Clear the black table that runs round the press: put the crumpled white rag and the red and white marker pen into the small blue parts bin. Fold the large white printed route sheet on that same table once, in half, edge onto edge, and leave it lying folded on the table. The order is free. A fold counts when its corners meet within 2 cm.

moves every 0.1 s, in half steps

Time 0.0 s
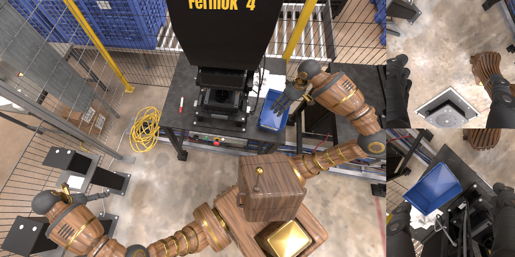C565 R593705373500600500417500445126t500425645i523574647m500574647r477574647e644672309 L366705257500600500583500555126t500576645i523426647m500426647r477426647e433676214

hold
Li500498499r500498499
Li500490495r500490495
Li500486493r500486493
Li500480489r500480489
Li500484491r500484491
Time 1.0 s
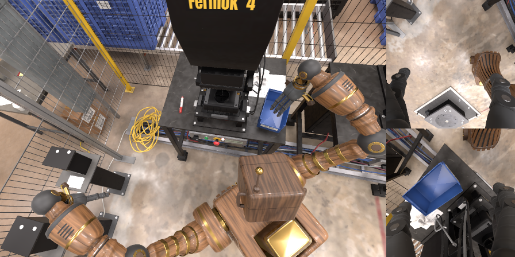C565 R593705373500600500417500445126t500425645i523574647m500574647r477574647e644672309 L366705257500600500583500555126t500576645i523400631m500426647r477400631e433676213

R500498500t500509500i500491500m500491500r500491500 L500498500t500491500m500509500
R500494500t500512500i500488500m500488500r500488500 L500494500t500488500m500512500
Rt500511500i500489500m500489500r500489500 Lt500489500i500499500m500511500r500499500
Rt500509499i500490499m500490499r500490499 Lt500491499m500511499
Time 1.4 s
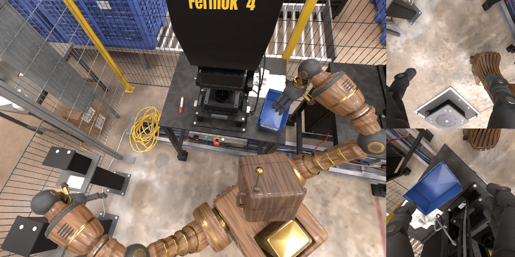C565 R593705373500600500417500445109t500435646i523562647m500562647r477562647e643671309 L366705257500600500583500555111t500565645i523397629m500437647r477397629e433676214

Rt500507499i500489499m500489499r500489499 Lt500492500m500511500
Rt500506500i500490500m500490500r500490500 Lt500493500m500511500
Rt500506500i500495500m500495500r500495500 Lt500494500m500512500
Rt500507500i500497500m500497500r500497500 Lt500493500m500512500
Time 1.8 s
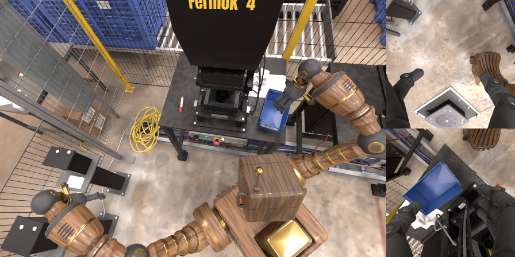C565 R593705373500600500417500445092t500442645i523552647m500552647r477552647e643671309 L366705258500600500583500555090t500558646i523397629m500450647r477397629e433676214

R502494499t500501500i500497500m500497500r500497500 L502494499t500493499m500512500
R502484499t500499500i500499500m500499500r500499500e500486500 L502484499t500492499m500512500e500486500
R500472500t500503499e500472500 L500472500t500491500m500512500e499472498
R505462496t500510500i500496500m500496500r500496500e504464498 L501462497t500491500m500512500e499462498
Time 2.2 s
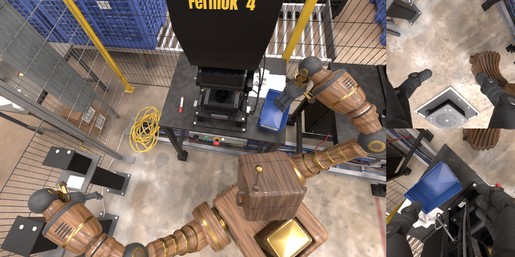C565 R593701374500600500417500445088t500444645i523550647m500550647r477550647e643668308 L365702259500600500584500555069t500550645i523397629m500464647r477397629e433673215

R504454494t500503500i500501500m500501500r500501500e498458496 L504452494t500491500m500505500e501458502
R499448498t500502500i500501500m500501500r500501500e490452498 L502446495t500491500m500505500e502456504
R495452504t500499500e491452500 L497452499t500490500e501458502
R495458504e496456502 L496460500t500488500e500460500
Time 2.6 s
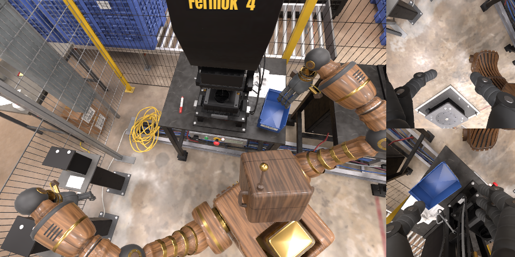C565 R593691373500600500417500445084t500448645i523550647m500550647r477550647e642658308 L366691258500600500583500555052t500540645i523397629m500471647r477397629e434664215

R497460499e498458501 L501460497t500496500e499460498
R503458497e500460500 L503456497t500494499i500501501m500511497r500501501e501458502
R505460497e504462500 L503460503t500487497i500504504m500522493r500504504e499458503
R503462501e504462500 L501462506t500496500i500501500m500499500r500501500e501458502
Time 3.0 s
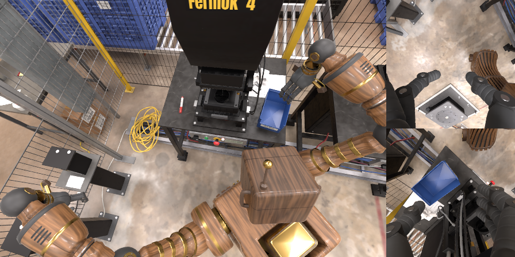C565 R593682373500600500417500445084t500448645i523550647m500550647r477550647e642649308 L366682257500600500583500555035t500532644i523398630m500480644r477398630e434655215

R499460503e502460499 L498460505t500495499m500500501e499458503
R500458500e500458500 L498458501t500502501i500497498m500487504r500497498e499458503
R501456497e500458500 L499456498t500501501e501458502
R501456497e500458500 L501456497e500458500
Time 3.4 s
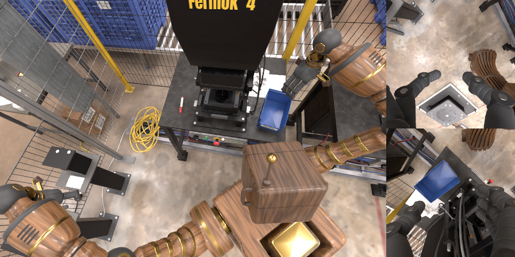C565 R593673373500600500417500445084t500448645i523550647m500550647r477550647e642640308 L365673258500600500583500555036t500529644i523398629m500475646r477398629e434645215

R502458499e500458500 L502458499e501458497
R501460502e500458500 L500460500e501458497
R500460500e502460499 L500460500e500460496
R499466498e505462502 L502466499e499462494
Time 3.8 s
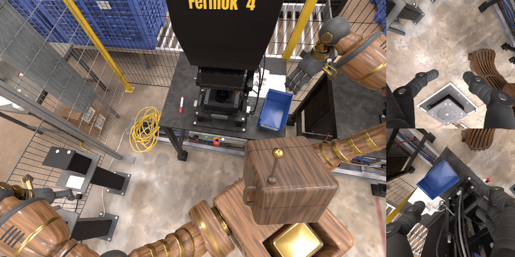C565 R593664373500600500417500445084t500448645i523550647m500550647r477550647e643631308 L366664258500600500583500555039t500530645i523397629m500473647r477397629e434636215

R499476498e508472503 L501476497e498468490
hold
hold
L500498500
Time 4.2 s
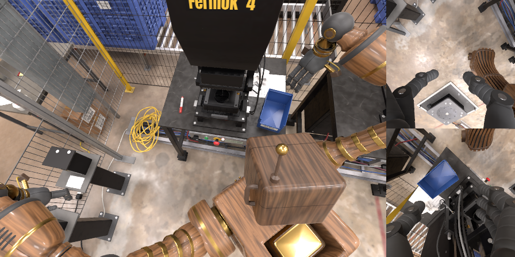C565 R593661373500600500417500445084t500448645i523550647m500550647r477550647e644628309 L366661258500600500583500555039t500530645i523397629m500473647r477397629e433632214

hold
R500498500
hold
R502498499
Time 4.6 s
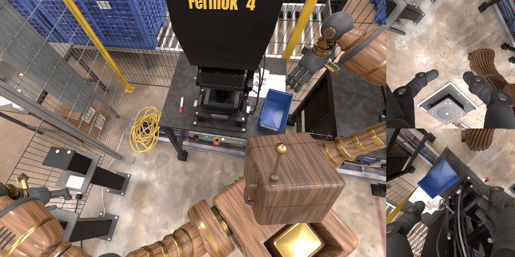C565 R593661373500600500417500445084t500448645i523550647m500550647r477550647e643627308 L365661258500600500583500555039t500530645i523397629m500473647r477397629e433632214

R505498502500498500500
R508498507503496501500
R510498513503492503500
R516498517505490502500
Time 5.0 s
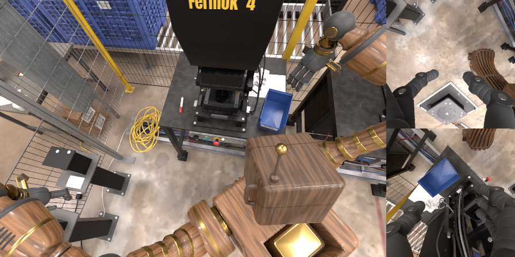C565 R594661375499600501419500442084t500448645i523550647m500550647r477550647e645629310 L365661258500600500583500555039t500530645i523397629m500473647r477397629e433632214

R521496521507488501500
R524496524508486503500
R526498528508482503500
R530500532510480502500
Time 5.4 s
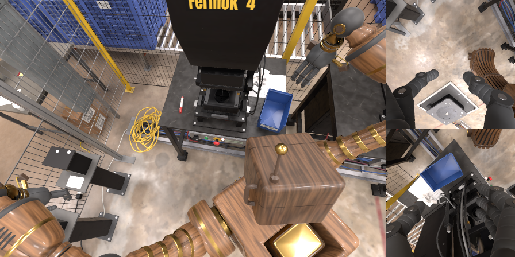C565 R599660380497600506426502433084t500448645i523550647m500550647r477550647e649633313 L366661258500600500583500555039t500530645i523397629m500473647r477397629e433632214

R535500539512480503500
R539500541512478503500
R541502545512476501500 L502498499
R544506548513474500500
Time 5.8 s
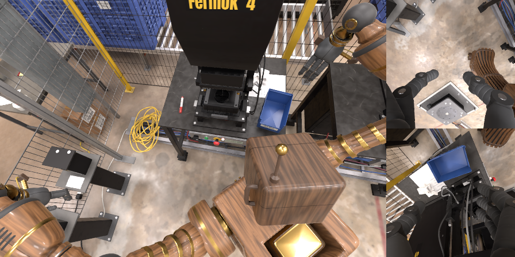C565 R607661390492599514438506422084t500448645i523550647m500550647r477550647e655640318 L366661257500600500583500555039t500530645i523397629m500473647r477397629e433632214

R546510552516474501500 L501500502
R548512555517474499500 L501500502
R549516559517472499500
R550522561516472497500
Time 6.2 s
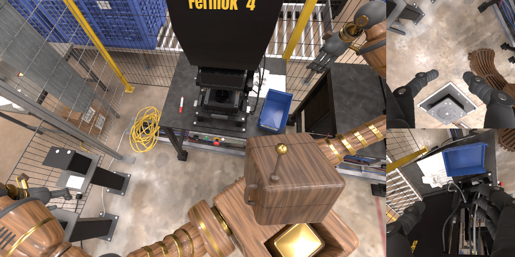C565 R617663402488596524455516412084t500448645i523550647m500550647r477550647e662652326 L366661258500600500583500555039t500530645i523397629m500473647r477397629e433632214

R547526564516472497500
R546532567515470495500 L499500498
R546538567515470493500
R544542566515472493500
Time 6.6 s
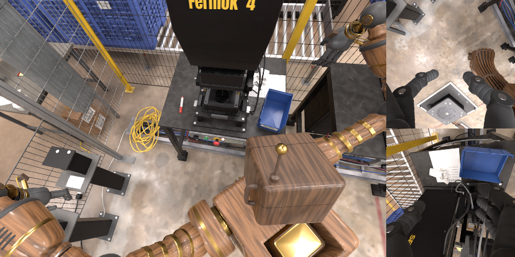C565 R628670417484594531476527407084t500448645i523550647m500550647r477550647e665666335 L366661258500600500583500555039t500530645i523397629m500473647r477397629e433632214

R540548567514472491500
R538556568513472490500
R533562566512472488500
R524566566510470489500
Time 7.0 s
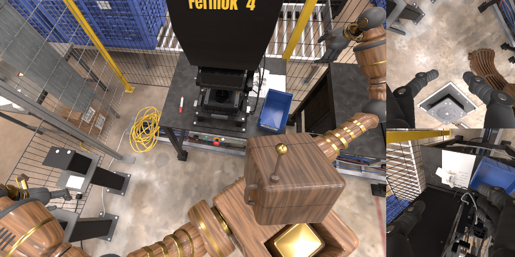C565 R636682432482591536499537407084t500448645i523550647m500550647r477550647e665682346 L366661257500600500583500555039t500530645i523397629m500473647r477397629e433632214

R517570565509470487500e479570549
R511574563507470486500e474576549
R504578560505470487500e468570550
R496580557504470485500e464564545
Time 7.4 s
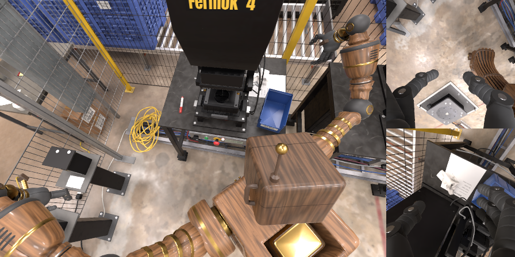C565 R638699446481591537524540412084t500448645i523550647m500550647r477550647e659697357 L366661257500600500583500555039t500530645i523397629m500473647r477397629e433632214

R489580553504470485500e458562543
R484578547502470486500e459556539
R476578544501468484500e450554541
R467578544501468484500 L500498500
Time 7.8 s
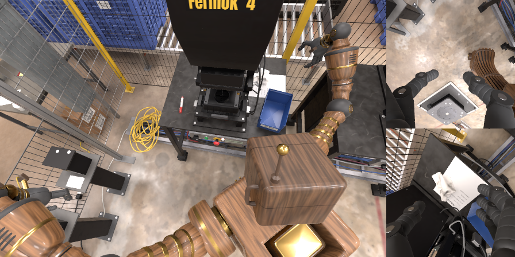C565 R636717456483593534548538421084t500448645i523550647m500550647r477550647e649710365 L366661257500600500583500555039t500530645i523397629m500473647r477397629e433632214

R458576542500468485500 L498500501
R453574537497468484500 L498500501
R452568529498468486500
R451562523498470486500
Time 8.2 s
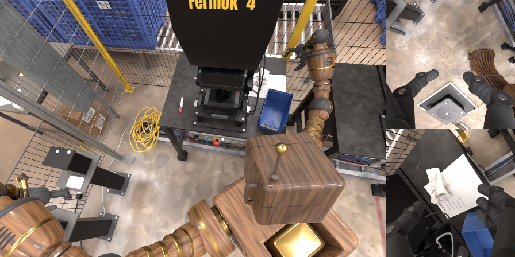C565 R625733464486595528570530436084t500448645i523550647m500550647r477550647e637720373 L365661258500600500583500555039t500530645i523397629m500473647r477397629e433632214

R455558516496470486500
R452554516497470488500
R449550515497472488500
R450544512497474488500
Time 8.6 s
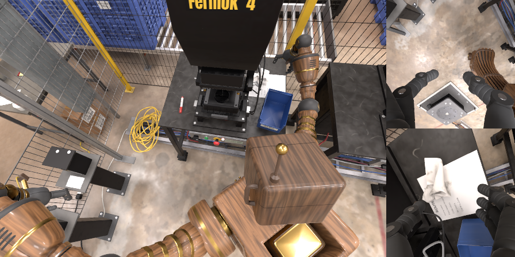C565 R615745468489597523586521453084t500448645i523550647m500550647r477550647e625726377 L366661258500600500583500555039t500530645i523397629m500473647r477397629e433632214

R453538508496474491500
R457532507496476491500
R460528505498478492500
R463526502498482492500
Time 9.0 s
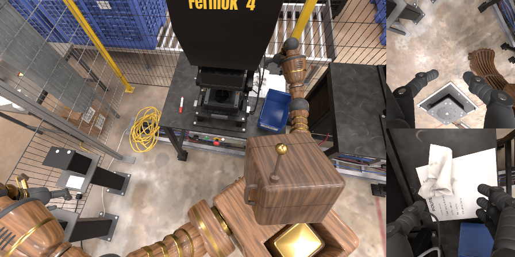C565 R605753469492598518594514469084t500448645i523550647m500550647r477550647e616729380 L366661258500600500583500555039t500530645i523397629m500473647r477397629e433632214

R470520501497484495500
R474516501498486496500 L500500500
R480512500498490496500
R485508500498494496500
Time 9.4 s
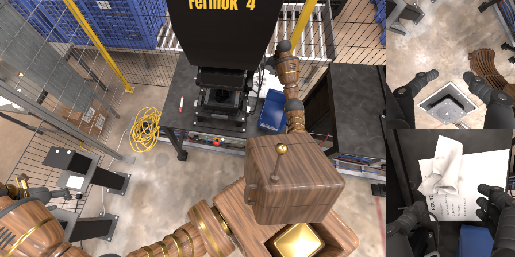C565 R599757470494599516597510479084t500448645i523550647m500550647r477550647e611731381 L366661258500600500583500555039t500530645i523397629m500473647r477397629e433632214

R491502500499496498500
hold
R500500500
hold
hold
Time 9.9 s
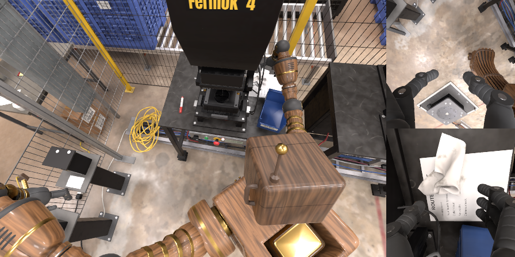C565 R598758470494599515598509480084t500448645i523550647m500550647r477550647e609731381 L366661258500600500583500555039t500530645i523397629m500473647r477397629e433632214

R499516503
R501534506
R501554513
R501566517
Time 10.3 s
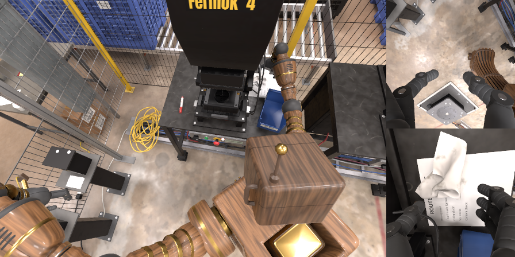C565 R598764471494599515598509480084t500448645i523550647m500550647r477550647e608732381 L366661258500600500583500555039t500530645i523397629m500473647r477397629e433632214

R500568515
R501562513t500505500i500496500m500496500r500496500
R500550509t500512500i500488500m500488500r500488500
R501540506i500488500m500488500r500488500
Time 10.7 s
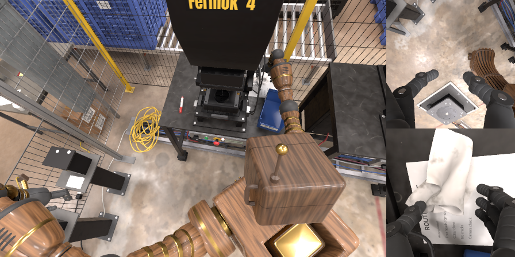C565 R598778474494599515598509480077t500452645i523547647m500547647r477547647e605733381 L366661257500600500583500555039t500530645i523397629m500473647r477397629e433632214

R503530505t500503500i500499500m500499500r500499500
R502522504t500496500i500498500m500498500r500498500
R499512503t500503500i500497500m500497500r500497500
Rt500500499
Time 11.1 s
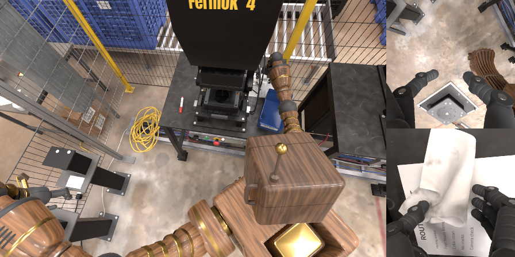C565 R598784475494599515598509480069t500455645i523541647m500541647r477541647e604733381 L366661258500600500583500555039t500530645i523397629m500473647r477397629e433632214

R499498498t500502500i500497500m500497500r500497500
R497498499t500504500i500495500m500495500r500495500 L500500496
Rt500505500i500495500m500495500r500495500
Ri500495500m500495500r500495500
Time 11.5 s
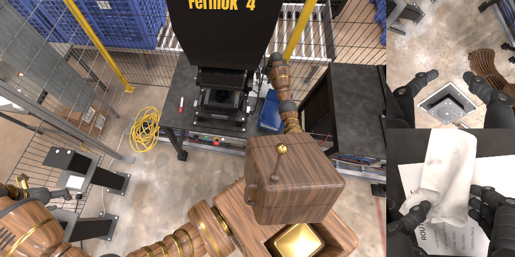C565 R598784475494599515598509480059t500459645i523536647m500536647r477536647e604734381 L366661258500600500583500555039t500530645i523397629m500473647r477397629e433632214

Rt500505500i500495500m500495500r500495500
Rt500505500i500495500m500495500r500495500
Rt500505500i500495500m500495500r500495500 L500498500
Rt500505500i500495500m500495500r500495500
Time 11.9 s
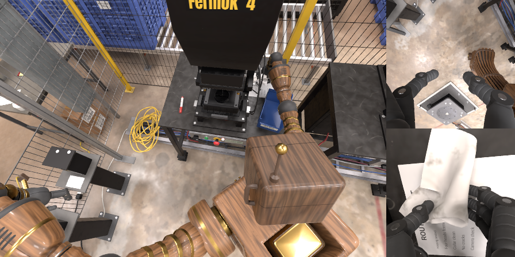C565 R598784475494599515598509480049t500464645i523531647m500531647r477531647e604734381 L366661258500600500583500555039t500530645i523397629m500473647r477397629e433632214

Rt500505500i500495500m500495500r500495500
Rt500505500i500495500m500495500r500495500 L502500499
Rt500506500i500495500m500495500r500495500
R502498499t500506500i500495500m500495500r500495500
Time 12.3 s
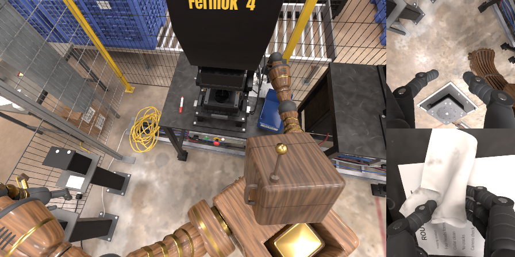C565 R598784475494599515598509480038t500469645i523525647m500525647r477525647e604734381 L366661258500600500583500555039t500530645i523397629m500473647r477397629e433632214

Rt500506500i500495500m500495500r500495500
Rt500506500i500495500m500495500r500495500
R500500500t500506500i500495500m500495500r500495500
Rt500506500i500495500m500495500r500495500
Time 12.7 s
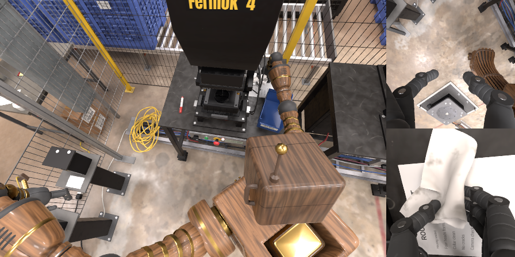C565 R598784475494599515598509480026t500475645i523520647m500520647r477520647e604734381 L366661258500600500583500555039t500530645i523397629m500473647r477397629e433632214

Rt500506500i500495500m500495500r500495500
Rt500506500i500495500m500495500r500495500
Rt500506500i500495500m500495500r500495500
Rt500506500i500495500m500495500r500495500
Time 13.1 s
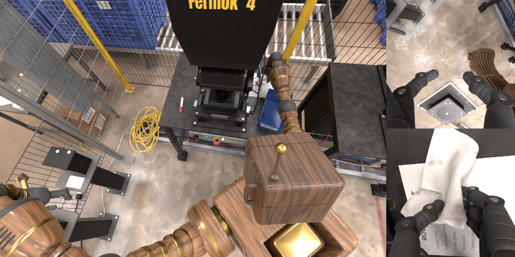C565 R598784475494599515598509480015t500481645i523514647m500514647r477514647e604734381 L366661258500600500583500555039t500530645i523397629m500473647r477397629e433632214

R502498499t500506500i500494500m500495500r500494500 L501498497
Rt500506500i500494500m500495500r500494500
R500500500t500506500i500494500m500494500r500494500 L500500500
R496500502t500506500i500494500m500494500r500494500 L498500501
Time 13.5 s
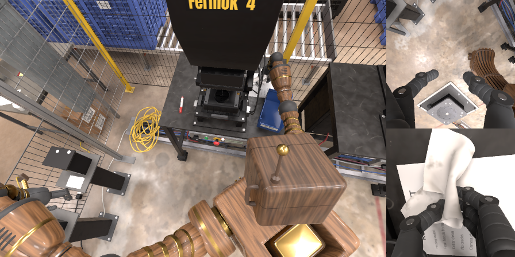C565 R598783475494599515598509480003t500488645i523508647m500509647r477508647e604733381 L366661258500600500583500555039t500530645i523397629m500473647r477397629e433632214

Rt500506500i500494500m500494500r500494500
Rt500506500i500494500m500494500r500494500
Rt500507499m500493499
Rt500506498i500498499m500495498r500497499
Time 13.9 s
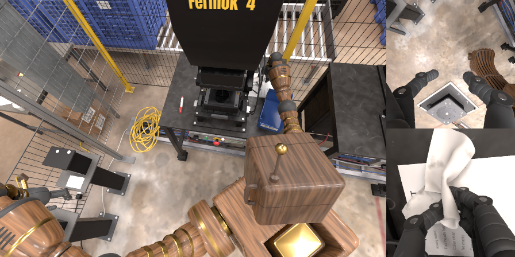C565 R598783475494599515598509480000t500490647i523502647m500507649r477502647e604733381 L366661258500600500583500555039t500530645i523397629m500473647r477397629e433632214

Rt500513494i500494497m500490495r500494497
Rt500519491i500492496m500486494r500492496
Rt500520489i500491496m500485493r500492496
Rt500519490 L502500499
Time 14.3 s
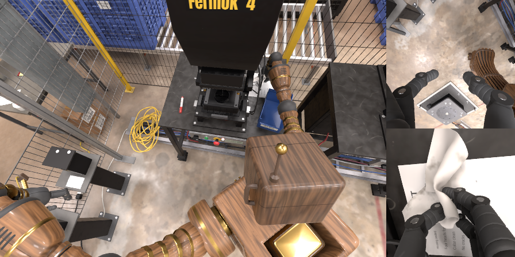C565 R597784475494599515598509480000t500493646i523495644m500509649r477496644e604733381 L365661258500600500583500555039t500530645i523397629m500473647r477397629e433632214

hold
Ri500499499
Rm500482493
hold
hold
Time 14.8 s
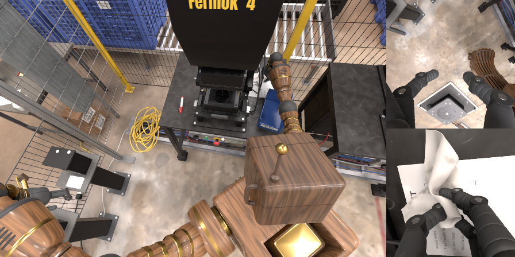C565 R598784475494599515598509480000t500496644i523492642m500511650r477493643e604734381 L366661258500600500583500555039t500530645i523397629m500473647r477397629e433632214

hold
hold
hold
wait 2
R500478500
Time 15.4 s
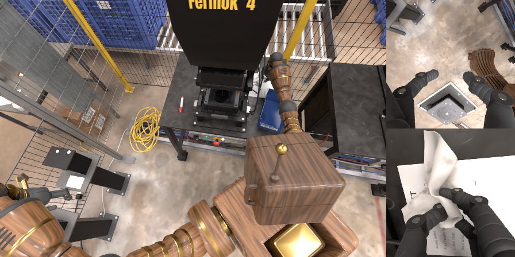C565 R598784475494599515598509480000t500497644i523492642m500512650r477493643e604734381 L366661258500600500583500555039t500530645i523397629m500473647r477397629e433632214

R500452500
R499430498502496504500
R497414493503488512500
R499396487507478521500
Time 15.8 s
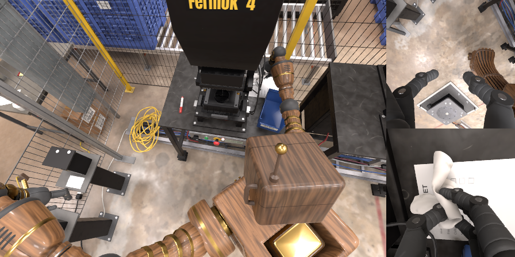C565 R597770475490598517598513484000t500497644i523492642m500512650r477493643e607731381 L366661258500600500583500555039t500530645i523397629m500473647r477397629e433632214

R497386479513468527500
R500388467519458522500
R501398453525452511500
R490408441527450505500
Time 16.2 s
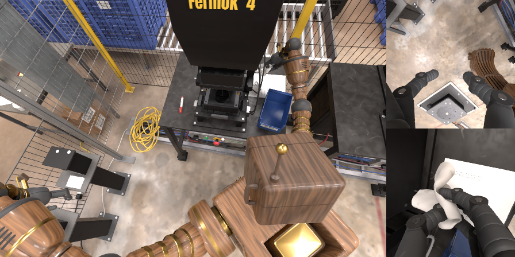C565 R597746468471593524595526516000t500497644i523492642m500512650r477493643e622729377 L366661258500600500583500555039t500530645i523397629m500473647r477397629e433632214

R476414429522450505500
R470412426515450513500
R474410424505452524500
R485416425496452530500
